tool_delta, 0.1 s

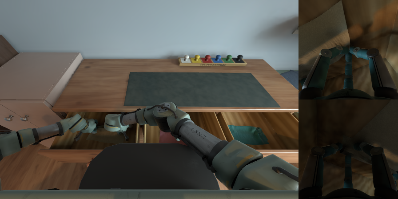R -164 730 359, 4 93 36, -100 4 2, 31, tips 0 -25 147, 20 11 146, -20 12 146. L -375 739 361, -4 93 37, -100 -4 -1, 1, tips 0 10 144, 7 -3 143, -8 -3 143. Base. Head 0 50. Camera 1391, 0 77 63, 100 0 0

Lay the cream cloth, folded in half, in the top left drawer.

R502501490499503497509t500497500i504502501m496502501 L500500500500500500504t500485491i482510487m519509486 B500500500
